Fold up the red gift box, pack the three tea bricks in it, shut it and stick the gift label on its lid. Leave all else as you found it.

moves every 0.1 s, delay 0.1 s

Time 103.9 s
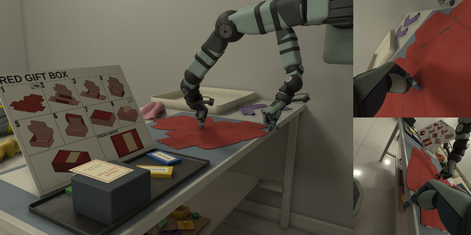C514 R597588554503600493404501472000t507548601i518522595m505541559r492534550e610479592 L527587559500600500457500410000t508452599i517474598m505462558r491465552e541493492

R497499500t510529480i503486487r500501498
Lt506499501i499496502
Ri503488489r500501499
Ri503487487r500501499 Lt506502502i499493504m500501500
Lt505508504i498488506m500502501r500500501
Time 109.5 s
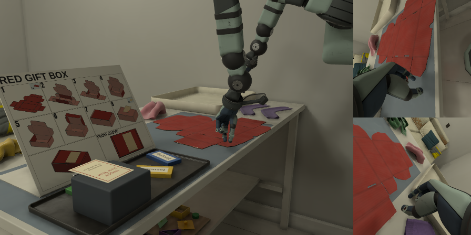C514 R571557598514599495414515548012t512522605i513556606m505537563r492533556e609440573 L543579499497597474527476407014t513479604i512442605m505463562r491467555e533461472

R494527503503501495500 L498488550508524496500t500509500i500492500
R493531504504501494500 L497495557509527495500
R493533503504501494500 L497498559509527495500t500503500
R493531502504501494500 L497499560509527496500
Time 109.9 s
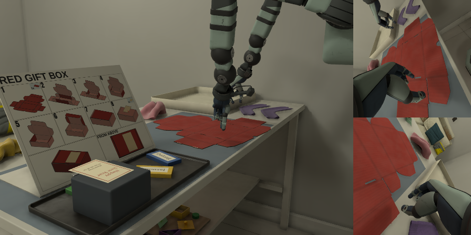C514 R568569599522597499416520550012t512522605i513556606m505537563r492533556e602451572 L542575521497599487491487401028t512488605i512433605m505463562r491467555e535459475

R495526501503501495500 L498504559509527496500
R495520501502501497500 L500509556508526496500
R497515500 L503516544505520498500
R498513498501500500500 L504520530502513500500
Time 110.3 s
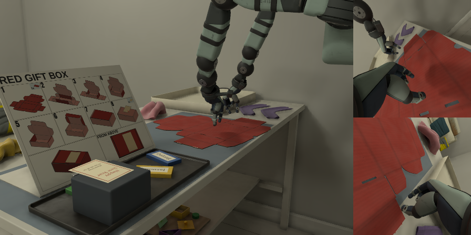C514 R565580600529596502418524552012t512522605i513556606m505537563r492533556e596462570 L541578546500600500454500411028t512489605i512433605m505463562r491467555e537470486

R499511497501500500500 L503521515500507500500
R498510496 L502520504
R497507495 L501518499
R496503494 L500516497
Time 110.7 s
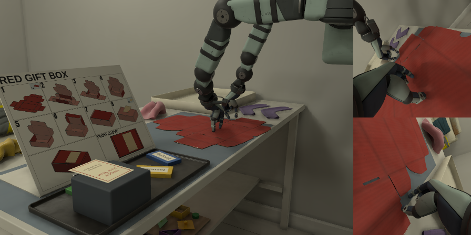C514 R564585599529596502418523552012t512522605i513556606m505537563r492533556e595468569 L541586553500600500446500416030t513491604i513434605m505463562r491467555e540483492

R496502495 L500517496i500498501
R495502496 Lt499497500
R494502496 Lt499496500i500497501
R494502496 Lt499495500i500496501
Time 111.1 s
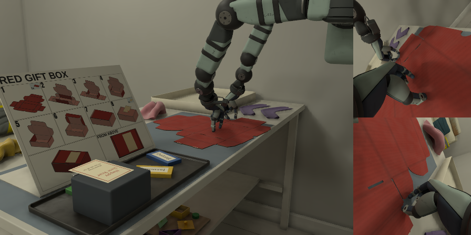C514 R563585597529596503418523552011t512522605i513555605m505537562r492533556e594469568 L542586553500600501446501416031t514492604i513435605m505463562r491467555e540484492

R495502495i500503500 L500517495499499500500t498494500i499495501
Lt498493500i499494501
Ri500504500 Lt498492500
Ri500505501 Lt497491500i499493501
R496501496497499502500 Lt497490501i499492501
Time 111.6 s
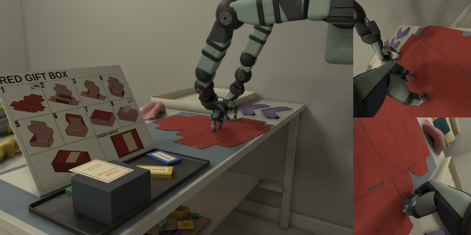C514 R563585597529596503418523553011t512522605i513554605m505537562r492533556e593470568 L542586553500600501446501416031t514493604i513436605m505463562r491467555e540485492

R497501497489499508500
R498502499481499515500i500505501 Lt497490500i499491501
R499503500474499521500i500505501 Lt497490500
R499504500471499524500i500506501
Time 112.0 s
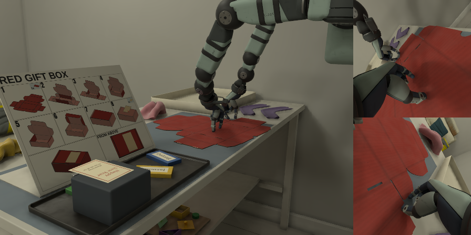C514 R563585597519598491416521550011t512522605i513555605m505537562r492533556e598469576 L542586553499600501446500416030t513491605i513434605m505463562r491467555e540484492

R499504499472499524500 Li499491500
R498503497476499521500i500507501 Lt497489499
R497500496485499512500i500508501 Li499490500
R495497494i500508501 Lt497488498i499489500
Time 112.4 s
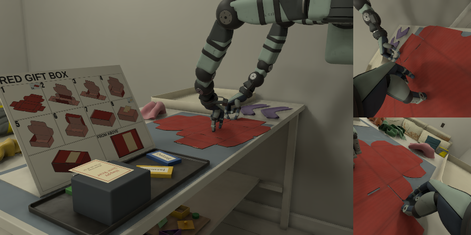C514 R564586598488589456411510545011t513522605i513554605m505537562r492533556e615480596 L542586553499600501446500416030t513491605i513435605m505463562r491467555e540484492

R493493493498499502500i500508501
R492489492i500508502 Lt497487498i499489500
Li499489500
R493497493
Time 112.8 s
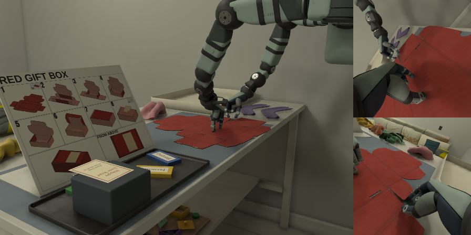C514 R564584598485586452411509544011t513522605i512556605m505537562r492533556e617480598 L541586553500600501446501416029t513490604i513433605m505463562r491467555e540484492

R493499493i501509502
Lt497488499
hold
R492499493i501509501 Li499489500
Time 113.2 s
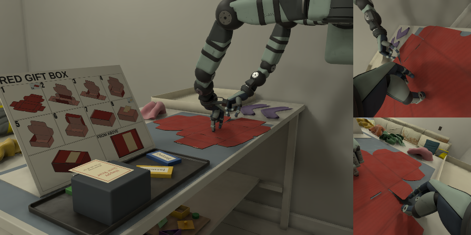C514 R564583598485586452411509544011t513522605i512556605m505537562r492533556e617479598 L541586553500600501446501416028t513489604i513433605m505463562r491467555e540484492

R491494492
R489489490
R487486487i501510501 Lt497489500
R485486484
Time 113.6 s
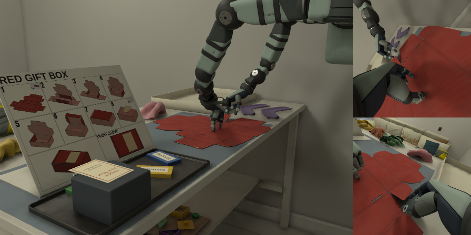C514 R563580597484586452411509544011t513522605i513555605m505537562r492533556e617477598 L541586552500600501446501416028t513488604i513433605m505463562r491467555e540484492

R483489481i501512502 Li499488500
R482494478501500498500i500513503
R479502474511507492500i500515503 Lt497490499
R478510472521513487500i499517503 Lt497491499
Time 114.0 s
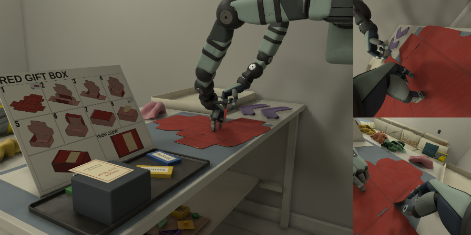C514 R558573593483587453411507545010t513522605i514552604m505537562r492533556e614470595 L541586552499600501446500416027t512487605i512432605m505463562r491467555e540484492

R480515472521509486500i499521504
R484520476516503487500i498524505 Lt498492499
R485519484508501493500i498516501 L501518500t498495500i500491500
R489512490i498505500 Lt498496500i500493500
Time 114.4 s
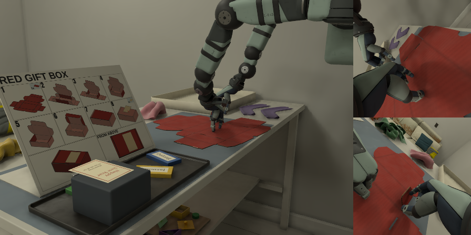C514 R549577581495598481418507557018t513522605i514569607m505537562r492533556e599463576 L541586552500600501446501416026t513485604i513430606m505463562r491467555e540484492

R493513492i498499500 Lt497496500
R494514494i498495500 Lt497496499
R495514495i499492499 Lt497496499i499492499
R496511497i500490499
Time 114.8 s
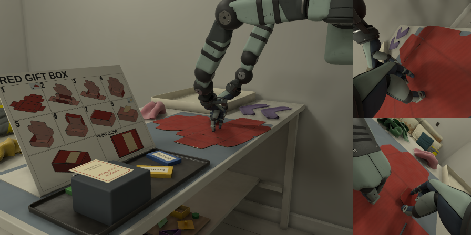C514 R546582577495598482419507558019t512522605i511570607m505536562r492533556e595468571 L541586552500600501446501416027t513487604i513432606m505463562r491467555e540484492

R499507499i501490498 Lt497496500
Ri501491499
Ri501491499
R501501501i501492499
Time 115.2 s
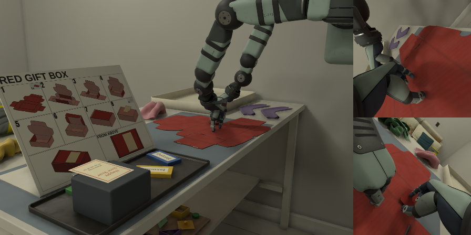C514 R545584577495598482419506558014t512522605i512561605m505536562r492533556e595471570 L541586552500600501446501416028t513488604i513432605m505463562r491467555e540484492

R503494504 Li498491500
R505485508 Lt496496500
R509483513 Lt496496501
R512486517499500500500
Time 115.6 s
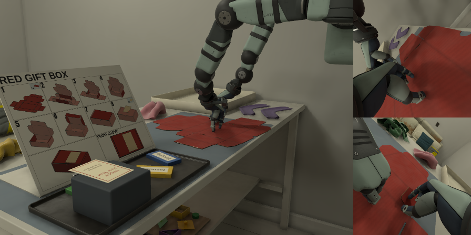C514 R547580578495598482419507558011t513522605i513554605m505536562r492533556e596468571 L541586552500600501446501416028t513488604i513432605m505463562r491467555e540484492

R514491519495500503500i500502501 Lt497497501
R514496520491499506500i500503501 Li499494500
R513500520489497506500
R511503518489495504500 Lt496497500
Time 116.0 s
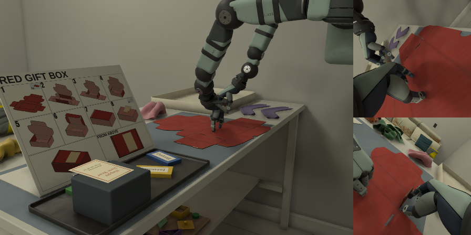C514 R552576585491597476418507557011t513522605i513555605m505536562r492533556e602463579 L541586553499600500446500416029t513488605i512430605m505463562r491467555e540484493

R507503511493496503500 Lt498497500i500497501
Lt500493499i501505500r500500499
Lt500488498i501511499m500500497r500500498
Lt500485498i501512499r500500497
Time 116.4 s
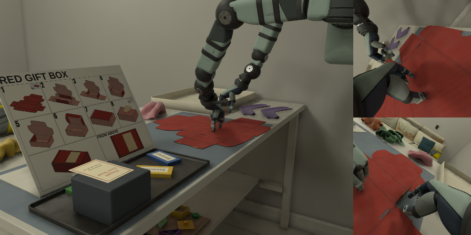C514 R555576589488593465415508552012t513522605i513556606m505537562r492533556e607466587 L541586553499600501446500416030t513490605i512432605m505463562r491467555e540484492

Lt500486499i501511499
Lt500487499i501509499m501500497r500500498
R498501501 Lt500489499i501507499r500500498
R498502501 Lt499490500i500506500m500500497r500500498
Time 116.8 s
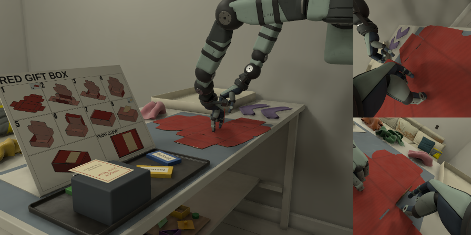C514 R555576589488593465415508552012t513522605i513556606m505537562r492533556e607466587 L542586553500600501446501416031t514491604i513433605m505463558r491466552e540484492

Lt499491500i500505500m500500497r500500498
Lt499490500i500506500r500499498
Lm500499499
hold
R503499502504497498500
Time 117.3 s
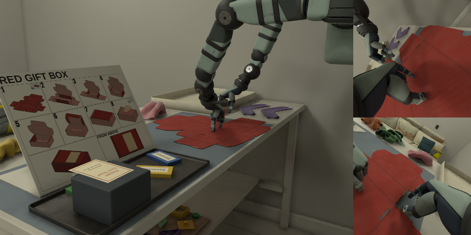C514 R555577589488593465415508552012t513522605i513556606m505537562r492533556e607467587 L542586553499600501446500416031t514491604i512433605m505463555r491466549e540484493

R510495503510492494500 Li501506500r500499499
R519492502516485491500
R528491500521478490500
R535493489519471493500 Lt499488499i500507500m500500499
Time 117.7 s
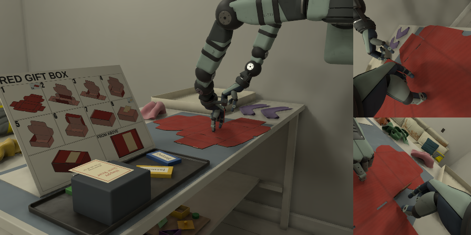C514 R558575590495596474412508546012t513522605i513556606m505537562r492533556e605461583 L542586553499600501446500416031t514492604i513433605m505462555r491465548e540484493

R538497472512465499500
R538500459504462502500 Lr500499499
R538501455501461504500 Lm500500499
R535503453499462503500 Lt500490500i501507500
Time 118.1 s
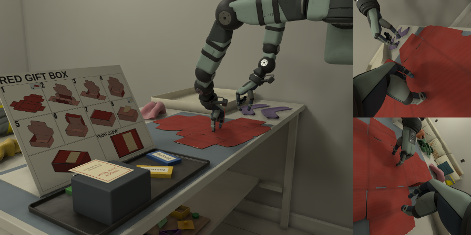C514 R576573581507600499400506497012t513522605i513556606m505537562r492533556e604456579 L542586553500600501446501416031t513491604i512433605m505462554r491464548e540484492

R530505449498464500500 Lt500491500i501506500m500500501r500500501
R519508445498469496500 Lt500491500i501505500r500501501
R505512442499476491500 Lt499491500i500504500r500501502
R494514443499483486500e477502459 Lm500501501
